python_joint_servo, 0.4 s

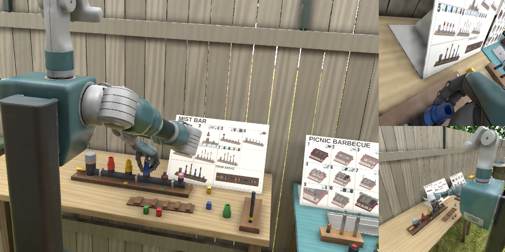R joints 58 26 -81 96 32 -111 126, 524 -95 84, -1 0 -100, 47 -88 0, 21, tips 12 28 124, 25 65 125, 5 62 124, -10 43 56, -22 42 51. Torso joints 820. Base. Camera -868 -569 745, 93 20 -30, 23 -97 5
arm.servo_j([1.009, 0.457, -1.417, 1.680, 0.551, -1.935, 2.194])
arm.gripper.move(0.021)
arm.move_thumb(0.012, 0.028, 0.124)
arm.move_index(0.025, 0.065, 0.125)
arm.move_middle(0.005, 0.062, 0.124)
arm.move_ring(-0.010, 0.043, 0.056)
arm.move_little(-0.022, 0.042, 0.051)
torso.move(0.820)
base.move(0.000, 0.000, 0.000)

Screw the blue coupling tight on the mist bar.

arm.servo_j([1.010, 0.451, -1.412, 1.669, 0.556, -1.941, 2.200])
arm.gripper.move(0.023)
arm.move_thumb(0.012, 0.026, 0.124)
arm.move_index(0.024, 0.067, 0.125)
arm.move_middle(0.005, 0.063, 0.124)
arm.move_ring(-0.011, 0.043, 0.056)
arm.move_little(-0.021, 0.042, 0.051)
base.move(0.000, 0.000, 0.001)
